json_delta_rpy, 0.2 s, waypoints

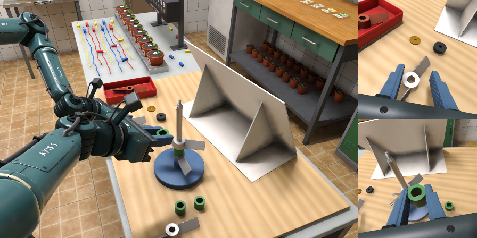R 519 96 241, 68 54 -50, 62 -78 0, 25. L 389 397 70, 61 55 -57, 67 -74 0, 44. Camera 525 -356 656, 5 77 -63, 100 -6 0

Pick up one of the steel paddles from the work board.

{"right": {"position": {"x": 7.0, "y": 23.0, "z": 32.0}, "rotation": {"roll": 0.0, "pitch": 0.0, "yaw": 4.0}, "grip": 0.00}, "left": {"position": {"x": 2.6, "y": 7.8, "z": -27.0}, "rotation": {"roll": 0.0, "pitch": 0.1, "yaw": 0.6}}}
